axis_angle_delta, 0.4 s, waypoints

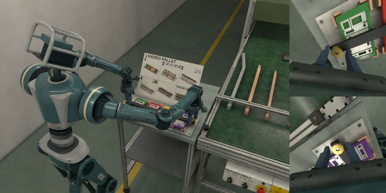R 483 -544 55, -1 -1 -100, -97 26 1, 44. L 442 -104 57, -1 -1 -100, -52 -85 1, 44. Base. Camera -655 -930 1121, 67 43 -60, 53 -85 -1

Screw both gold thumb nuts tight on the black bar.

right position: 0.1 -0.1 2.0; rotation: -0.37 0.17 -0.91 0.7
left position: 0.0 0.2 2.0; rotation: 0.27 -0.44 0.86 0.7
base: 0.0 0.0 0.0
